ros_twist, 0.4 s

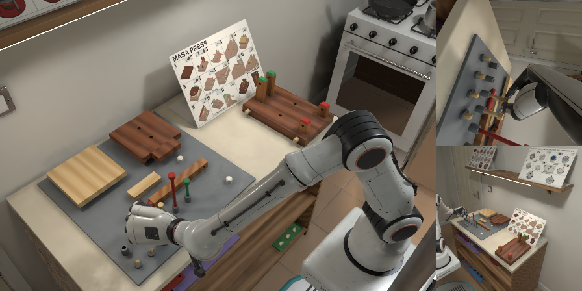R 571 429 105, 71 -47 -53, 55 83 -1, 2, tips 22 48 176, 23 81 178, 9 63 90, -14 59 81, -31 59 73. Base. Camera -51 762 1070, 50 -50 -71, -70 -71 1

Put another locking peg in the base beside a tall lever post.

twist: {linear: {x: 0.000, y: -0.001, z: 0.060}, angular: {x: 0.00, y: 0.00, z: 0.00}}
gripper: {position: 0.000}
thumb: {thumb_x: 0.000, thumb_y: 0.000, thumb_z: 0.000}
index: {index_x: 0.000, index_y: 0.000, index_z: 0.000}
middle: {middle_x: 0.000, middle_y: 0.000, middle_z: 0.000}
ring: {ring_x: 0.000, ring_y: 0.000, ring_z: 0.000}
little: {little_x: 0.000, little_y: 0.000, little_z: 0.000}
cmd_vel: {linear: {x: 0.000, y: 0.000}, angular: {z: 0.000}}
